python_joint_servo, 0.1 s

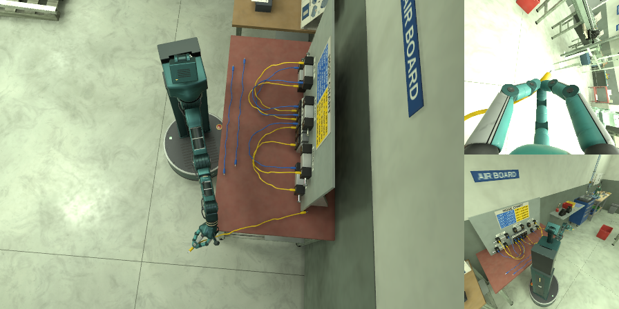R joints 3 70 42 -5 -65 97, 813 -148 156, 45 -73 -52, -60 -68 43, 0, tips 0 -10 154, 5 3 152, -8 5 154. Torso joints 507. Base. Camera 973 -48 2122, -29 10 -95, 25 97 3
arm.servo_j([0.048, 1.227, 0.736, -0.095, -1.143, 1.697])
arm.gripper.move(0.000)
arm.move_thumb(0.000, -0.010, 0.154)
arm.move_index(0.005, 0.003, 0.152)
arm.move_middle(-0.008, 0.005, 0.154)
torso.move(0.507)
base.move(0.000, 0.000, 0.000)

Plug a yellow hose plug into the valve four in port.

arm.servo_j([0.070, 1.230, 0.751, -0.075, -1.145, 1.650])
arm.move_thumb(0.000, -0.001, 0.149)
arm.move_index(-0.001, -0.001, 0.148)
arm.move_middle(0.003, -0.002, 0.148)
